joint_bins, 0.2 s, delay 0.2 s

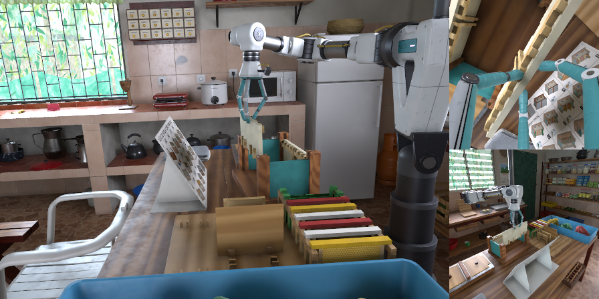R joints 92 59 -82 104 -88 97 -152, 486 -248 283, 3 1 -100, 96 28 4, 31, tips 0 -7 199, 27 14 200, -26 14 200. Torso joints 422. Base. Camera 423 960 496, 13 -96 -26, -99 -12 -4

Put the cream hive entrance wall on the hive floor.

123 128 121 128 123 118 128 24 128 128 128 128 128 128 128 128 128 128 128 128 128
